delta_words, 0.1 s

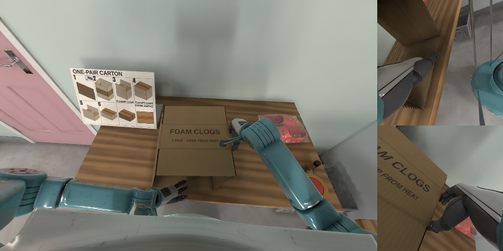R 174 525 314, 0 100 -1, 9 1 100, 63, tips 15 7 125, 21 86 125, 4 85 125. L -86 702 117, -16 98 -15, -69 -22 -69, 29, tips 56 -104 75, 26 -139 102, 2 -155 100. Base. Head 4 54. Camera 1516, 0 81 59, 100 0 0

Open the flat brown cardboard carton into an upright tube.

R left 7 down 1 away 1 tipaway 0 open 1t502500500i500500500m500499500 L left 1 down 2 near 3 tipnear 1 cw 1 tipleft 1 close 2t500500500i500496495m505506505 B500500500 E499500
